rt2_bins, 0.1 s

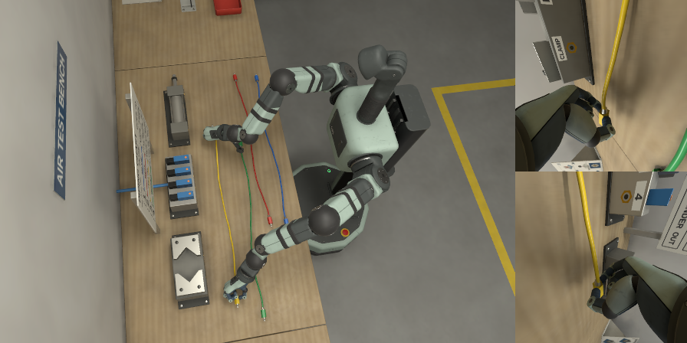R 577 -174 47, -9 -68 -72, 98 5 -17, 5, tips 15 26 91, 16 49 92, 5 38 55, -8 36 48. L 580 504 32, -7 69 -72, -98 7 17, 5, tips 15 -26 91, 15 -49 91, 5 -38 54, -8 -35 48. Base. Camera 620 645 1522, -12 -38 -92, -98 17 6

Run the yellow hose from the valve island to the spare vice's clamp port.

0 125 132 144 128 128 140 255 128 128 128 128 128 128 128 128 128 128 128 128 129 126 132 128 128 117 255 128 129 128 128 127 129 128 128 128 128 128 128 128 128 128
